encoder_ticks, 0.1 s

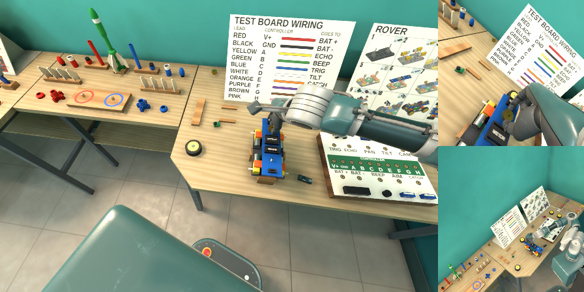R joints 89 28 -101 112 50 -64 71, 510 56 878, -1 0 -100, 91 42 -1, 9, tips 14 30 124, 15 64 126, 7 45 63, -10 41 57, -22 41 51. Torso joints 644. Base. Head 28 58. Camera 114 30 1350, 46 25 -85, 48 -88 0
3062,2371,896,3324,2614,1322,2854,9,14,30,124,15,64,126,7,45,63,-10,41,57,-22,41,51,644,0,0,2048,2371,2711

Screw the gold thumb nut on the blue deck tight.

2992,2288,970,3304,2553,1047,3118,0,17,49,118,18,44,119,7,45,63,-10,42,56,-22,42,51,644,0,0,2048,2371,2711
